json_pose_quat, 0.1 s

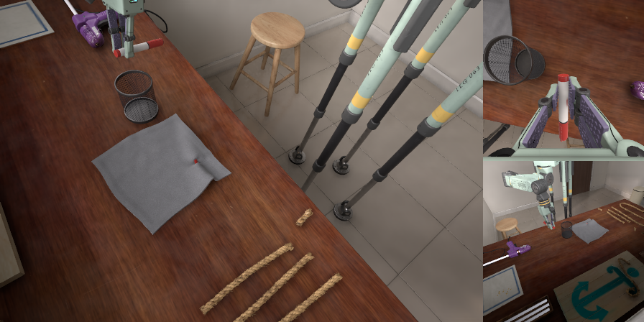R 733 244 861, 10 19 -98, 84 -55 -2, 16. Camera 409 791 1312, 0 -54 -84, -98 -16 10
{"arm": {"position": [0.733, 0.244, 0.861], "rotation": [0.061, -0.875, -0.472, -0.088], "gripper": 0.016}}

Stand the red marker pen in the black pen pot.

{"arm": {"position": [0.730, 0.249, 0.884], "rotation": [0.092, -0.867, -0.472, -0.133], "gripper": 0.010}}
